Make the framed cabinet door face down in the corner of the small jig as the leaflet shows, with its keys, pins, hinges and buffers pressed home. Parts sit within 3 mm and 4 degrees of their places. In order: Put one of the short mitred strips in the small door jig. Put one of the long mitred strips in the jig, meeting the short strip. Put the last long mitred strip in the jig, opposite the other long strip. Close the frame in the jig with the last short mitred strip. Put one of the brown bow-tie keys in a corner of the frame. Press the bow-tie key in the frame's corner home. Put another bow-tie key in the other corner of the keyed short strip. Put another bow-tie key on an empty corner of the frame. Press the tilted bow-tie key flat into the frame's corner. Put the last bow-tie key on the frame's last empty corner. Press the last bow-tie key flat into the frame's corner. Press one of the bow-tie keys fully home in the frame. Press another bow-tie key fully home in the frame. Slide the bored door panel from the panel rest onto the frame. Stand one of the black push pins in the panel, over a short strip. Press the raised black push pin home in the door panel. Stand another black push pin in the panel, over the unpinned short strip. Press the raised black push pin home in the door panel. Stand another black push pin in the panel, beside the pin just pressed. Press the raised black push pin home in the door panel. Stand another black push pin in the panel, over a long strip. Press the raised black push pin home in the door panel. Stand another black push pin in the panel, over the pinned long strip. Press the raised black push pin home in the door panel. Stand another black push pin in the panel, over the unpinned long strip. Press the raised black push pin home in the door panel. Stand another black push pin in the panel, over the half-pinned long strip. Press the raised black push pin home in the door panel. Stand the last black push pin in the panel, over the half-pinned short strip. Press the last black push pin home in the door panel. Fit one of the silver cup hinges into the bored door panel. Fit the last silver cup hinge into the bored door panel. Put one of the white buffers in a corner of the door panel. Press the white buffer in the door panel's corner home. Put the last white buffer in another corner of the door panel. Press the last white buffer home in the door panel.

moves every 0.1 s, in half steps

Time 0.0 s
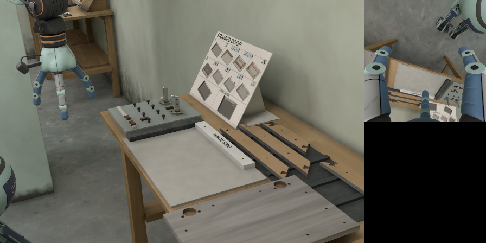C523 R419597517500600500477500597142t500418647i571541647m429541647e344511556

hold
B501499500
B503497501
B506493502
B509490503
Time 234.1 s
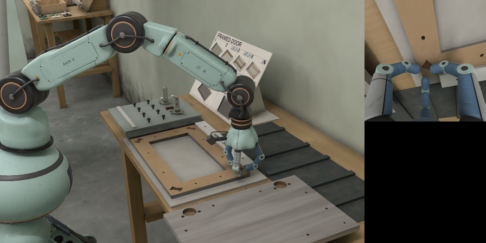C523 R534667540500600500537500593023t500481632i516509633m483510633e459563555

Ri502501502
Ri502501501
hold
hold
Ri502501501
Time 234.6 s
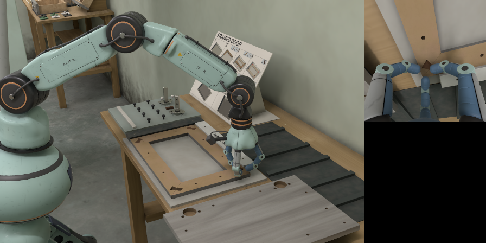C523 R534667540500600500537500593023t500481632i517510632m483510633e459563555

hold
hold
hold
hold
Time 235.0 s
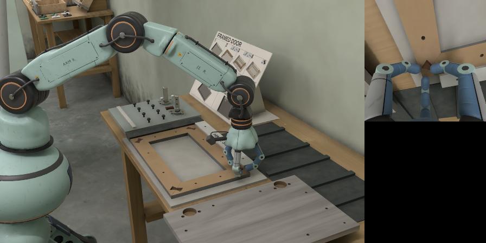C523 R534667540500600500537500593023t500481632i517510632m483510633e459563555

hold
hold
R500502498
hold
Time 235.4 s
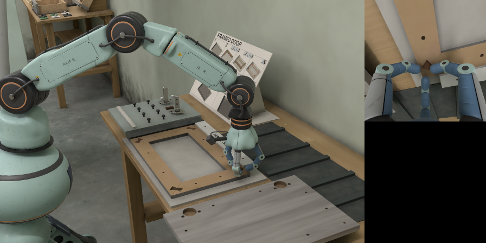C523 R534667540500600500537500593024t500481632i517510632m483510633e459563555

hold
R500504500
hold
R500502498
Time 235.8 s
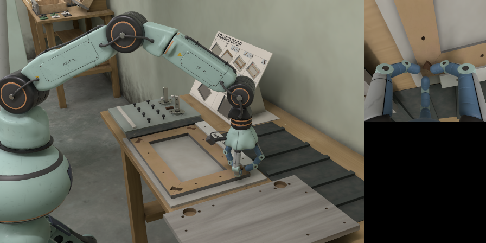C523 R533667540500600500537500593024t500481632i517510632m483510633e459563555

hold
R500504498i501501502
hold
Ri500500501
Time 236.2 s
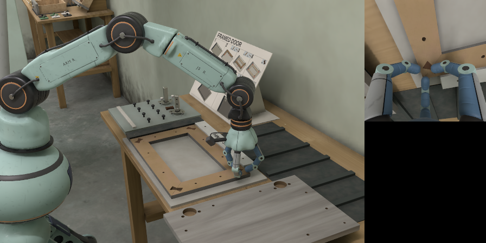C523 R533668539500600500537500593025t500481632i518511634m483510633e459563555

Ri499499499
R500500500
R500502500
R500504498
R500504498
R500504500
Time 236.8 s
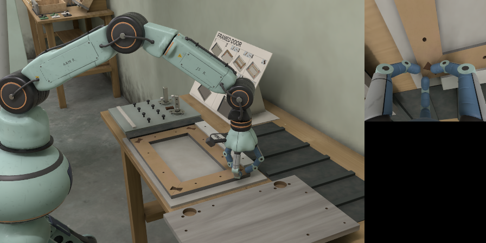C523 R533668539500600500537500593024t500481632i518510633m483510633e459563555

hold
R500504500
hold
hold
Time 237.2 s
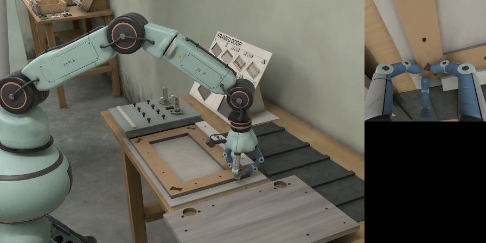C523 R533669539500600500537500593024t500481632i517510633m483510633e459563555

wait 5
R500498500
R500490500
R502480500
R500476500
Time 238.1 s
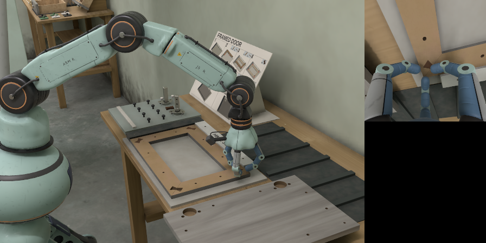C523 R533666539500600500537500593024t500481632i518510633m483510633e459562555

R500478500
R500488500
hold
hold
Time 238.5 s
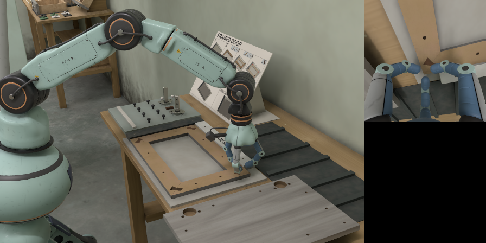C523 R533664539500600500537500593024t500481632i518510633m483510633e458561555

R491492513t500494501i505503500m495503500
R482482527500498500500t500490501i508505500m491505500
R474470544i507504500
R466464554500498500500t500495500
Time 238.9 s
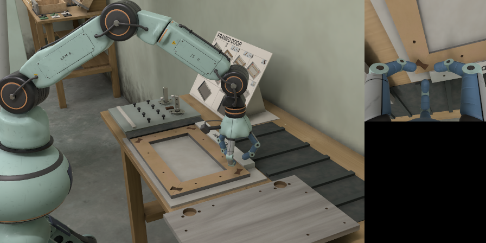C523 R529659546500600500536500593041t500471633i524514633m475514633e455555558

R463458559500496500500m498501500
R463458559
R465464556500498502500
R465466558500498502500
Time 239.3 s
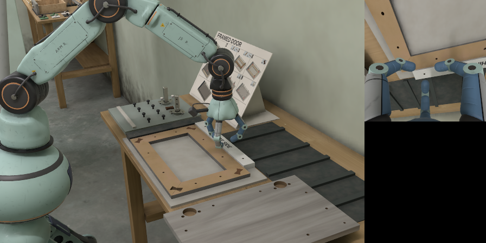C523 R521651559500600500534500594043t500470633i525515633m474515633e447544565

R464470561500496502500
R464476561
R466482560500496500500
R466484562
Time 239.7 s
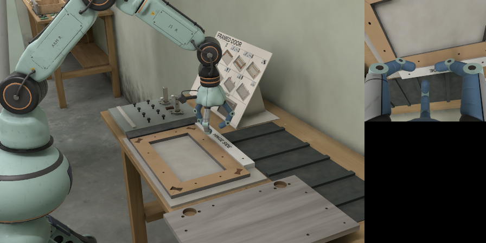C523 R514646570501600499531500595043t500470633i525515633m474515633e440537571

R465486565502498501500
R463486565502496501500
R465488567
R468488568500496500500
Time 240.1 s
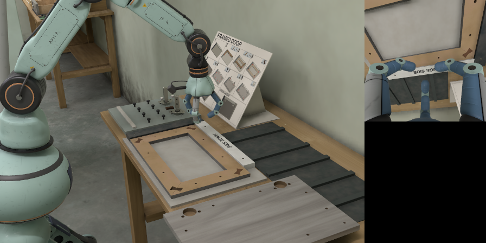C523 R505643587501600500529500596043t500470633i525515633m474515633e434532576

R468490570
R466488570500496502500
R464490571
R463492573500496500500
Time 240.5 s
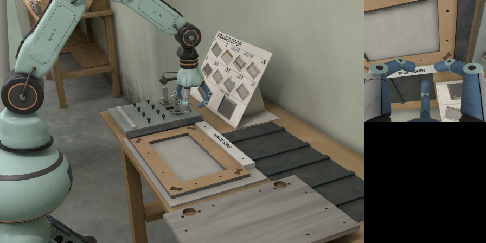C523 R499641600500600500527500596043t500470633i525515633m474515633e429529582

R465494573
R468492570502496501500
R470494569502496501500
R470494569
